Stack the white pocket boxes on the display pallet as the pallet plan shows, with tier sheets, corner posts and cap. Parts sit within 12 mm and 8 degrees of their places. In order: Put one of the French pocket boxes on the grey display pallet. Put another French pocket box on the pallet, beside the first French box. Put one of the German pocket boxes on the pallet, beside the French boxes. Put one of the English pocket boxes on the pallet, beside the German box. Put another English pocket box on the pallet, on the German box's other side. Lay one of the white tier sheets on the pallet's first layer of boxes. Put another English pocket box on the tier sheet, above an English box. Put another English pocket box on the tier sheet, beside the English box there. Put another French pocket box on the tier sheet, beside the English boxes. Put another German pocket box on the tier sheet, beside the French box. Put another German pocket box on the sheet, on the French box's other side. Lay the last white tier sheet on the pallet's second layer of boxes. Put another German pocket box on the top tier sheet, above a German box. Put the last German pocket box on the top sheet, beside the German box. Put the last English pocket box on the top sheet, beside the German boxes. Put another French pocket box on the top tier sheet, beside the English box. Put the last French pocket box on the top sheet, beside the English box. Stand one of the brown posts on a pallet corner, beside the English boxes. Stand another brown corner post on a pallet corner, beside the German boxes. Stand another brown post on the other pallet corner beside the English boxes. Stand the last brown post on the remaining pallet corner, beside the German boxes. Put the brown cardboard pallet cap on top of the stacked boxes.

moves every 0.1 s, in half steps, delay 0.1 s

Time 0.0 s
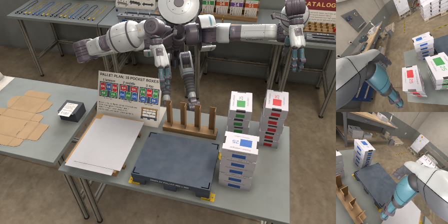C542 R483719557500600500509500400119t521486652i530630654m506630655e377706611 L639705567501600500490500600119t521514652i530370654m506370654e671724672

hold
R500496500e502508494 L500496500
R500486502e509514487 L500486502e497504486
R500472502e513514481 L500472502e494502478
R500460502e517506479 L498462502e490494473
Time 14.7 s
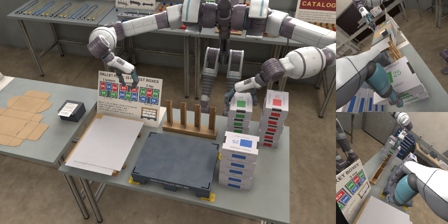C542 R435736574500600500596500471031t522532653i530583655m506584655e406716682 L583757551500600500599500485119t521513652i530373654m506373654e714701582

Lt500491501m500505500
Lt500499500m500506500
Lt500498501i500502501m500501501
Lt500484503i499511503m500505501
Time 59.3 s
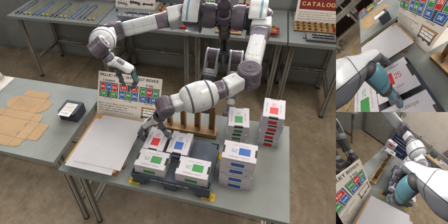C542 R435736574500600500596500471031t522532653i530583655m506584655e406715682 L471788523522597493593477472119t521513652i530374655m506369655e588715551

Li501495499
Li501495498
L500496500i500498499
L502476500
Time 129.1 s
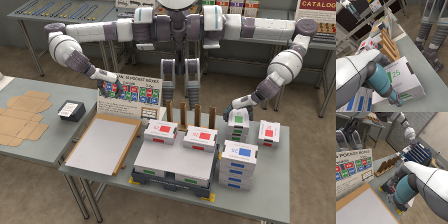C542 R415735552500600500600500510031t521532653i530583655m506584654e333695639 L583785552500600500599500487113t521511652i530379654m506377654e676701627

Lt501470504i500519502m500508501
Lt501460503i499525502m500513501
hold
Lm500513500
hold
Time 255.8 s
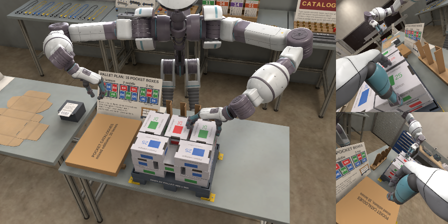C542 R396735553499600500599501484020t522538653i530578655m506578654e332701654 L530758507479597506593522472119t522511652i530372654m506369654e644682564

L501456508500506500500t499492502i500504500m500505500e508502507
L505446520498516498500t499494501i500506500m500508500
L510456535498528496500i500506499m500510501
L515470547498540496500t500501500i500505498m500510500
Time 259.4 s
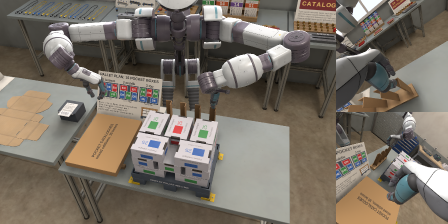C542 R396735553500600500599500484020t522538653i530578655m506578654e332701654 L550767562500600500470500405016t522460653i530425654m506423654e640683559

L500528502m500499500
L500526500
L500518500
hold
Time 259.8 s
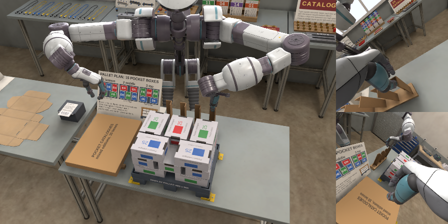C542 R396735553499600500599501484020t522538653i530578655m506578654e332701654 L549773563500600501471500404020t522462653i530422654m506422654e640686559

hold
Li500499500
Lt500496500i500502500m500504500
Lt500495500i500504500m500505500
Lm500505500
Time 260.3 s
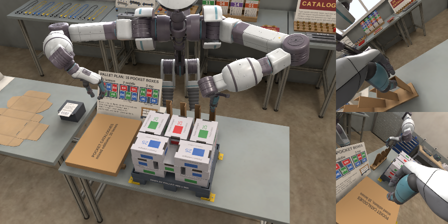C542 R396735553500600500599500484020t522538653i530578655m506578654e332701654 L549773563500600500471500404019t522461653i530422654m506423654e640687559

Lt500496500i500504500m500505500
Lt500496500i500504500m500505500
Lt500496500i500504500m500505500
Lt500496500i500504500m500505500
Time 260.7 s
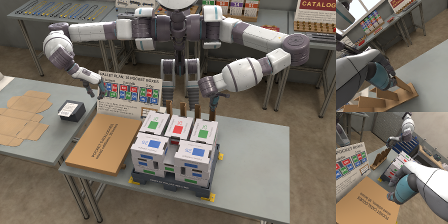C542 R396735553500600500599500484020t522538653i530578655m506578654e332701654 L549773563500600500471500404007t522455653i530427654m506430654e640687559

Lt500496500i500504500m500505500
Lt499501500i500504500m500500499
Li500504500m500499499
Lt500492498i500503499m500504499
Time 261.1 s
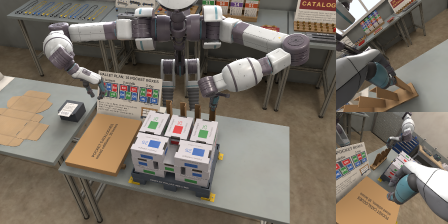C542 R396735553500600500599500484020t522538653i530578655m506578654e332701654 L549773563499600500471500404001t522454654i530432655m506433655e640687559

Lt502478492i499510495m501509497
Lt504467486i499517492m501512495
Lt504467485i499519491m501512494
Li500519491
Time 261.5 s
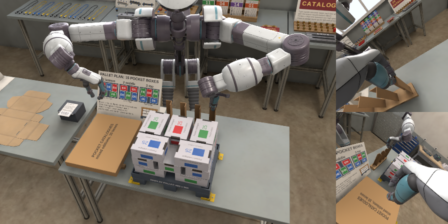C542 R396735553500600500599501484020t522538653i530578655m506578654e332701654 L549773563499600500471500404000t521451653i529433654m506434655e640687559

hold
hold
L500478500e498480502
L500450498
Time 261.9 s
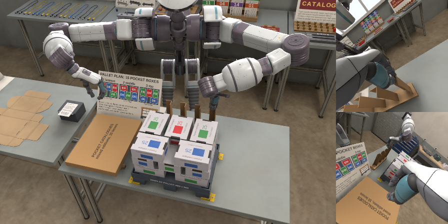C542 R396735553500600500599501484020t522538653i530578655m506578654e332701654 L549773563499600501471500404000t522451653i531434654m506434655e640687559

L501420490
L504406478e505456514
Re500498500 L508414446500502500500e497456508
L514434417e494464502
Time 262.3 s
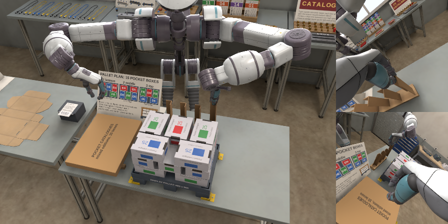C542 R396735553500600500599500484020t522538653i530578655m506578654e332701654 L550759561499600500471500404000t522451653i531434654m506434655e641679561

L529462400498502506500e505494508
L545476399493502514500e528502528
L569502425488500525500e562522562
L584516450482498533500e584534592
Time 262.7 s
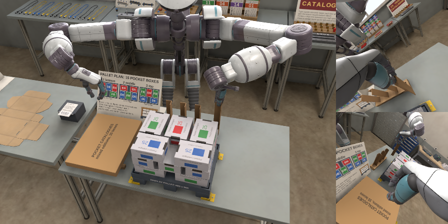C542 R395736552500600500599500484020t522538653i530578655m506578654e332701654 L555749543494600499470497405000t522451653i531434654m506434655e643676564

L580524469482498531500t504468486m501513493
L560518480486500525500
L531512488491500513500
L509506493496500506500
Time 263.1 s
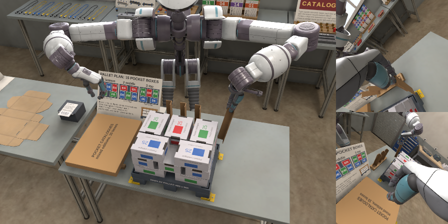C542 R396735553500600500599500484020t522538653i530578655m506578654e332701654 L567752535475596490473483405000t522451653i532434654m506434655e658683581

hold
hold
L502500502
hold
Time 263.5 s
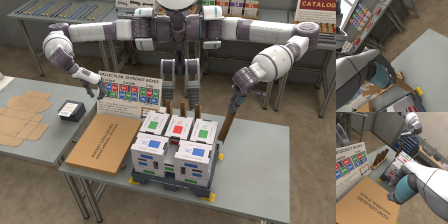C542 R395736552500600500599500484020t522538653i530578655m506578654e332701654 L569753533471595488473480406000t522451653i532434654m506434655e659684583

hold
hold
L486504493500502500500
L475508486500504502500
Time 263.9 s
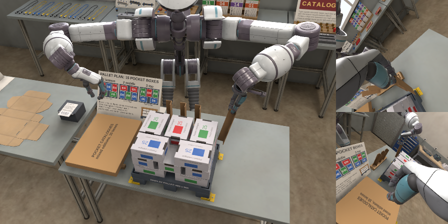C542 R396735553499600500599501484020t522538653i530578655m506578654e332701654 L570753534471595488473479406000t522451653i532434654m506434655e659684583

L469510484500504502500
L473508484500504502500
L483508491
L490508497
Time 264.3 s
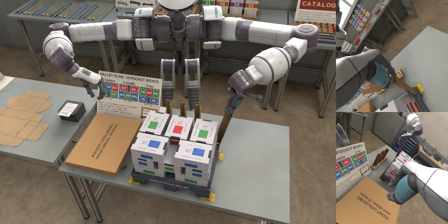C542 R396736553499600500599501484020t522538653i530578655m506578654e332701654 L564755531470595489471479407000t522451653i532434654m506434655e656684578

L498510500498500500500e498496498
L500510500
Lt505469486m501514492
hold
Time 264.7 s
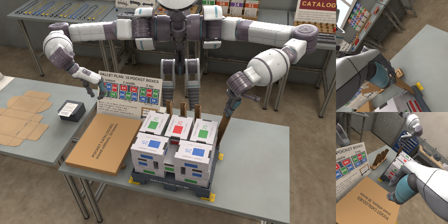C542 R396735553499600500599501484020t522538653i530578655m506578654e332701654 L563756530470594488470479407000t522451653i532434654m506434655e655684577

hold
L500500498
hold
L498500498502500496500
L496500498507500492500
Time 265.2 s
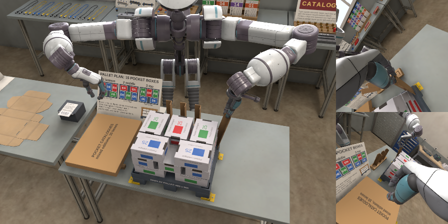C542 R396735553500600500599501484020t522538653i530578655m506578654e332701654 L563757530470594488470479407000t523451653i532434654m506434654e655684577

L496500498509500491500
L496500496509500493500
L498500498506500494500
L496500498504500494500
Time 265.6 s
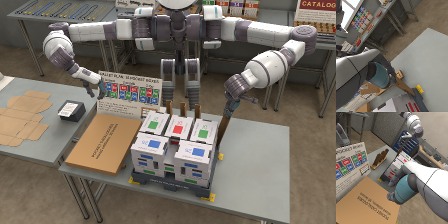C542 R396735553499600500599501484020t522538653i530578655m506578654e332701654 L563757530474596492470484406000t523451653i532434654m506434654e652683573

L484500493505500490500
L473498486505500486500
L463496481505502484500e448484444
L459496479507500484500e444480444
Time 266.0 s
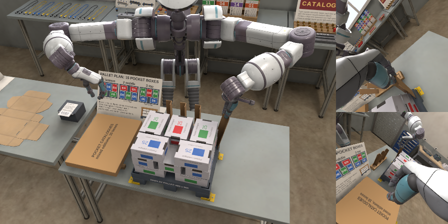C542 R396735553499600500599501484020t522538653i530578655m506578654e332701654 L560756529480598496469490406000t523451653i532434654m506435654e647682567

L463498481507500484500
L471500486505500488500
L483502491501500492500
L492500493
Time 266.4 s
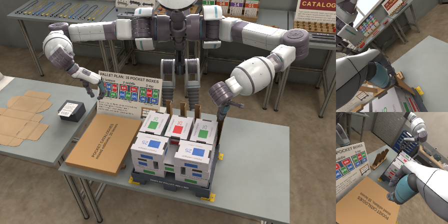C542 R396736553499600500599501484020t522538653i530578655m506578654e332701654 L553756525491600501468497405000t523451653i532434654m506434654e636679557

hold
hold
hold
L500500502t502484494i498510496m500507496
Lt500501500i500501500m500501500
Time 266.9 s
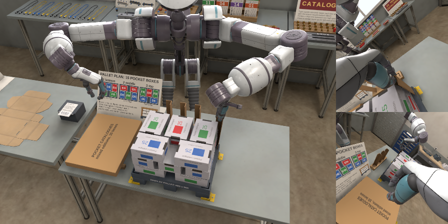C542 R396735553499600500599501484020t522538653i530578655m506578654e332701654 L552756524492600500468498405000t523451653i532434654m506435654e634679555

L502500504i501500500m500499500
Li501499500
Lt500499500m500499500
L500498500t500500499i500499500m500499500
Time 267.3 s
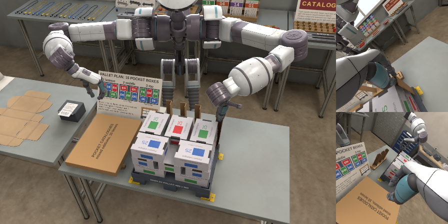C542 R396735553500600500599500484020t522538653i530578655m506578654e332701654 L553756525492600500468497405000t523454653i532432654m506433655e635679556

L500494500t500504499i500495499m500495499
L498488498t499509499i500490499m500489499
L498478498t499509500i498491500m500491500
L498470496t499505501i498495501e494482500
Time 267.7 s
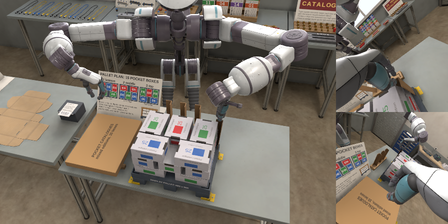C542 R396735553500600500599500484020t522538653i530578655m506578654e332701654 L553755525492600500468497405010t522457652i532427653m506427654e635679556

L498470498
L498476500
L500488500
L502494500
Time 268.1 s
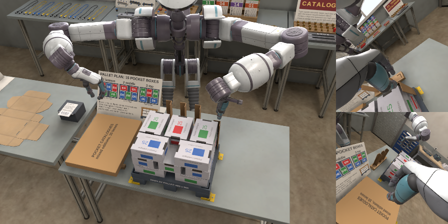C542 R396736553500600500599500484020t522538653i530578655m506578654e332701655 L552749524492600500468497405021t521463653i530421654m506422654e635676556

hold
L500500500
hold
hold
B500500503
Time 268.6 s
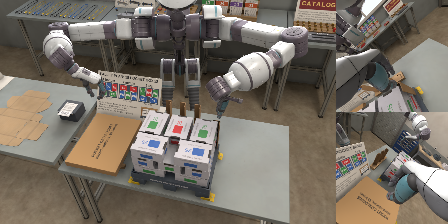C542 R396735553500600500599500484020t522538653i530578655m506578654e332701655 L552749524492600500468497405021t521463653i530422654m506422654e635676556

B499501513
B498501528
B496502544
L504500500 B495502557
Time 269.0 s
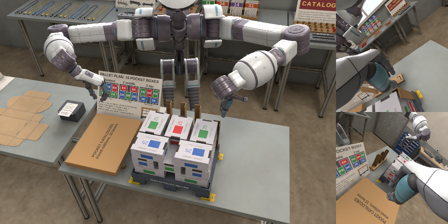C542 R402736548500600500599500489020t522538653i530578655m506578654e333701649 L559749527492600500473498404021t521463653i530422654m506422654e639676561

B494502567
B494502573
B494503577
B494503577
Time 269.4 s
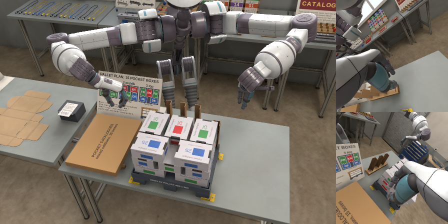C542 R428735532499600500600500508020t522538653i530578655m506578654e340701620 L586749543492600498492497400021t521463653i530422654m506422654e656676589

B493503575
B494502568
B495502559
B496502547
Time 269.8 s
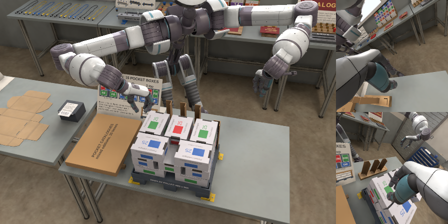C542 R458735522499600500596501528020t522538653i530578655m506578654e354701589 L611749565493600496512497401021t521463653i530422654m506422654e670676626

B497501533
B499500517
hold
hold
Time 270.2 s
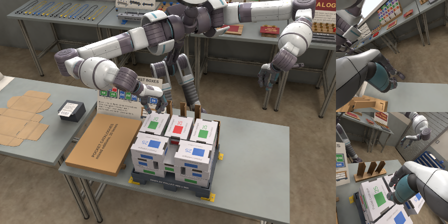C542 R470735519499600500593501536020t522538653i530578655m506578654e364701575 L620749574493600496520497402020t521463653i530422654m506422654e674676644

hold
hold
hold
hold
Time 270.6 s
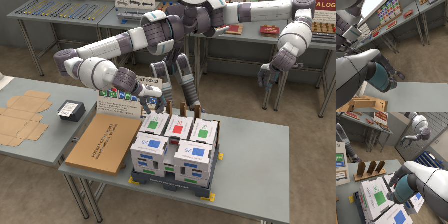C542 R470735519500600500593500536020t522538653i530578655m506578654e363701575 L619749574493600496520497402020t521463653i530422654m506422654e674676643

hold
hold
Re498492500
hold
hold
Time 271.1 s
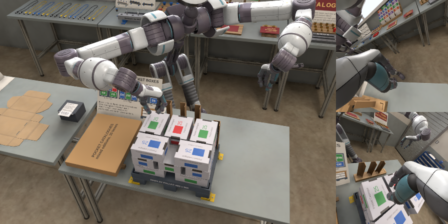C542 R470735519500600500593500536020t522538653i530578655m506578654e363700575 L619749574493600496520497402020t521463653i530422654m506422654e674676643

hold
hold
R500500500
hold
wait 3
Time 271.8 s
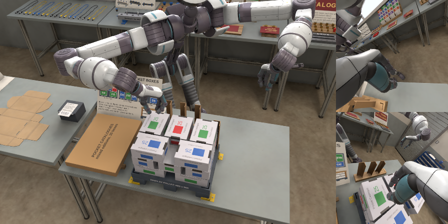C542 R470736519499600500593501536020t522538653i530578655m506578654e363700575 L619749574493600496520497402020t521463653i530422654m506422654e674675643

hold
hold
R502502500
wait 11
Re496490504
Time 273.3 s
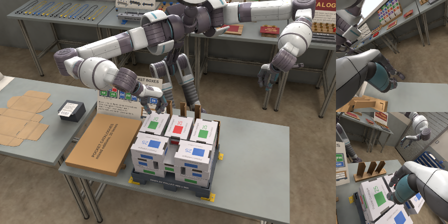C542 R470736519500600500593501536020t522538653i530578655m506578654e363700575 L619749574493600496520497402020t521463653i530422654m506422654e674675643

R498500500500500498500
hold
hold
hold
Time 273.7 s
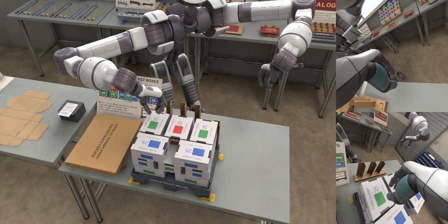C542 R470736519500600500593500536020t522538653i530578655m506578654e363699575 L619749574493600496520497402020t521463653i530422654m506422654e674675643

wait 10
R513508513500494500500 Lt500502500i500498500m500497500
R530516528500486500500 Lt500506500i500494500m500493500
R553526546500476500500 Lt500509500i500491500m500490500
R570532561500468500500 Lt500511500i500489500m500489500
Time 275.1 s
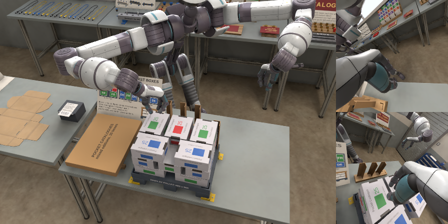C542 R472737522500600500592500540020t522538653i530578655m506578654e364699574 L619749574493600496520497402026t521465653i530419654m506419654e674675643

R581538572502464500500 Lt500511500i500489500m500490500
R585538576502460500500 Lt500511500i500489500m500490500
R589540576500460500500 Lt500511500i500490500m500490500
R589542578500460500500e566468418 Lt500511500i500490500m500489500e498500500
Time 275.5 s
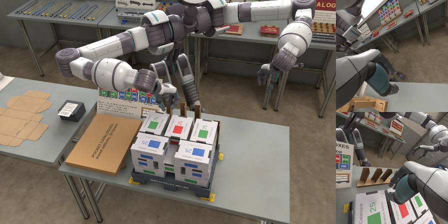C542 R488744535500600500579500561020t522538653i530578655m506578654e370694563 L619749574493600496520497402053t521478653i530405654m506405654e674675643

R589544578502460498500e574468413 Lt500511500i500490500m500489500
R587544578502460498500e588470410 Lt500511500i500489500m500489500
R587548578500460498500e601476409 Lt500511500i500489500m500489500
R585548576500460498500e614478410 Lt500511500i500489500m500489500
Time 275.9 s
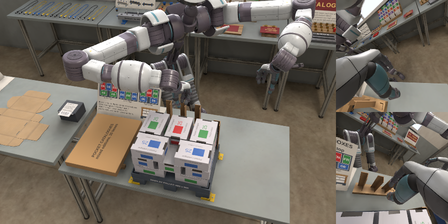C542 R506753551499600501559500581020t522538653i530578655m506578654e386688546 L619749574493600496520498402081t521492654i530391655m506391654e674676643

R579552570500464498500 Lt500511500i500490500m500490500
R570556563502468500500 Lt500511499i499492500m500490500
R551552546500476498500 Lt501510498i500491499m500490500
R532544528500486498500 Li500493499m500493500
